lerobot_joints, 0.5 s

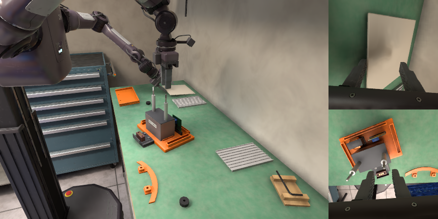R joints 124 23 -120 97 -70 29 -29, 497 -100 1073, -1 0 -100, 18 -98 0, 32. L joints 83 66 -123 90 -10 -24 22, 606 414 859, 70 10 -71, 70 10 71, 60. Torso joints 771. Base. Camera 373 -787 1329, 15 87 -46, 99 -17 0
{"right_j1.pos": 124.3, "right_j2.pos": 22.5, "right_j3.pos": -120.4, "right_j4.pos": 97.1, "right_j5.pos": -70.1, "right_j6.pos": 29.3, "right_j7.pos": -29.2, "right_grip.pos": 29, "left_j1.pos": 83.4, "left_j2.pos": 66.2, "left_j3.pos": -122.8, "left_j4.pos": 90.1, "left_j5.pos": -10.0, "left_j6.pos": -24.2, "left_j7.pos": 22.0, "left_grip.pos": 54, "t1.pos": 771.4, "forward.pos": 0.0, "left.pos": 0.0, "turn_left.pos": 0.0}

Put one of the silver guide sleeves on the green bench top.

{"right_j1.pos": 124.2, "right_j2.pos": 22.4, "right_j3.pos": -120.5, "right_j4.pos": 96.8, "right_j5.pos": -70.1, "right_j6.pos": 29.4, "right_j7.pos": -29.4, "right_grip.pos": 29, "left_j1.pos": 83.1, "left_j2.pos": 69.6, "left_j3.pos": -123.2, "left_j4.pos": 94.8, "left_j5.pos": -8.6, "left_j6.pos": -26.4, "left_j7.pos": 20.2, "left_grip.pos": 54, "t1.pos": 771.5, "forward.pos": -0.1, "left.pos": 0.0, "turn_left.pos": 0.0}
